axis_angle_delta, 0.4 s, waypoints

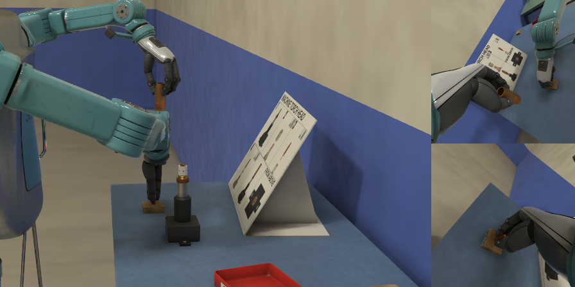R 399 197 38, 0 0 -100, 17 98 0, 5, tips 15 37 124, 24 55 126, 7 58 125. L 425 335 279, 1 0 -100, -79 61 0, 18, tips 15 -30 124, 24 -63 125, 6 -63 124. Base. Camera 303 -1497 545, 14 97 -22, 99 -14 2

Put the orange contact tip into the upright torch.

right position: -0.1 -0.1 4.1; rotation: 0.01 -0.01 1.00 7.3; gripper: 0.0; thumb: 0.1 0.6 -0.2; index: -0.1 -0.3 -0.1; middle: 0.0 -0.1 0.0
left position: 0.0 0.0 0.0; gripper: 0.3; thumb: 0.4 -2.8 -1.1; index: -0.3 1.6 -0.5; middle: -0.1 1.4 -0.7
